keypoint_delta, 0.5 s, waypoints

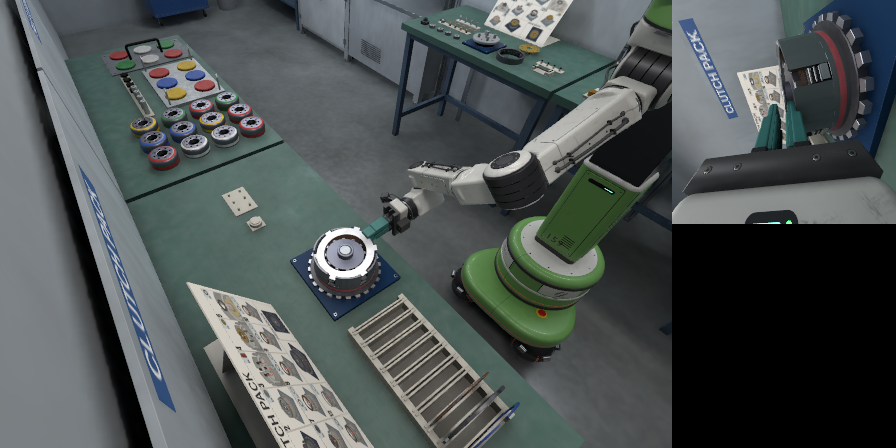R 95 753 619, -81 15 -56, 12 99 9, 12. Base. Camera 1721, 1 75 66, 100 -1 0

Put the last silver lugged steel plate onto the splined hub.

R512499507500504501499495500 B500500500
